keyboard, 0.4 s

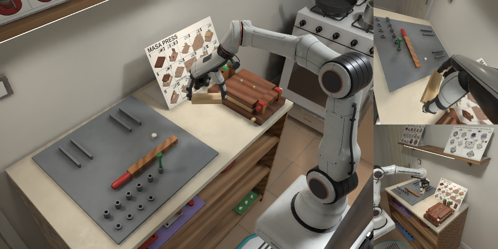R 83 871 1032, 12 99 -2, -99 12 12, 80, tips 21 -2 177, 21 134 179, 9 64 89, -14 61 79, -31 60 72. Base. Camera 1070, 0 71 71, 100 -1 0

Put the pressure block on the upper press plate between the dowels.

> d61 f2 w54 i1 e11 j2 x15
